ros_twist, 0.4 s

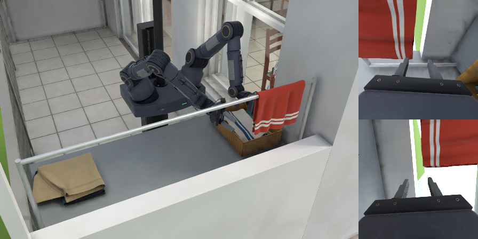R 621 100 1052, 95 28 -12, 12 1 99, 50. L 622 317 1054, 95 28 -12, -12 -1 -99, 50. Base. Camera 1767 -739 2143, -72 35 -60, 44 90 0

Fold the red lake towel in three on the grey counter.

right_twist: {linear: {x: 0.039, y: 0.047, z: 0.003}, angular: {x: 0.01, y: -0.52, z: 0.06}}
right_gripper: {position: 0.050}
left_twist: {linear: {x: 0.039, y: 0.047, z: 0.003}, angular: {x: 0.00, y: -0.52, z: 0.05}}
left_gripper: {position: 0.050}
cmd_vel: {linear: {x: 0.000, y: 0.000}, angular: {z: 0.000}}
